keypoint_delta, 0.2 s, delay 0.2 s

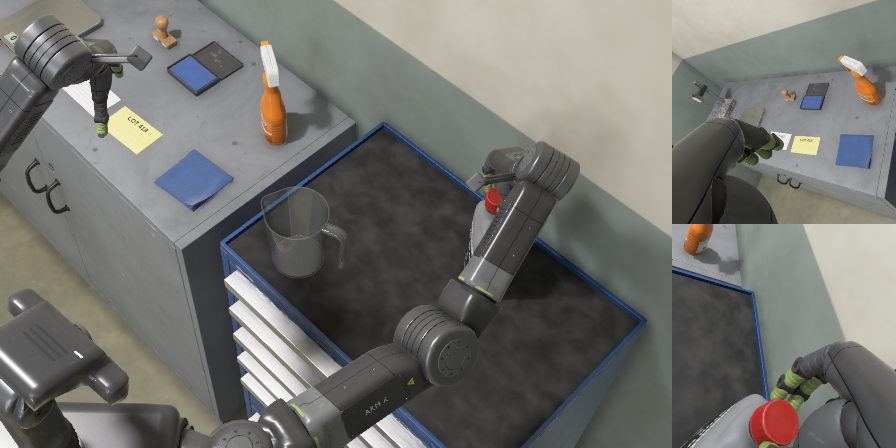R 289 1238 944, 0 100 1, -19 0 98, 31, tips 15 22 124, 24 68 126, 5 68 125, -10 43 56, -22 42 51. L -326 999 938, 0 100 0, -1 0 -100, 96, tips 15 12 123, 21 -106 124, 4 -106 125, -13 -107 122, -28 -104 102. Camera 1480, 1 81 58, 100 -1 0

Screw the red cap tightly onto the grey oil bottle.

R500502501497500513502500484t502523494i498488497m500490496r499499500l501500501 L500500500
